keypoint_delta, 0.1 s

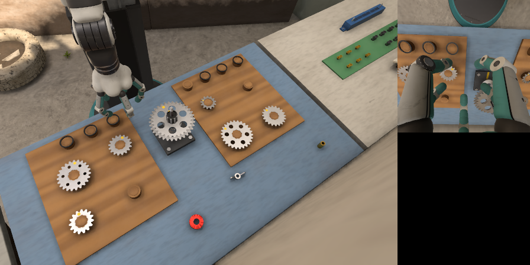R -199 623 433, 0 100 0, 95 0 -32, 79, tips 0 -49 147, 44 -14 147, 27 38 147, -27 38 147, -45 -15 147. Base. Camera 770, 4 88 47, 100 -5 0

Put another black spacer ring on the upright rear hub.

R465539507513499499488499503t500504499i495502499m497496499r503496499l505502499 B500500500
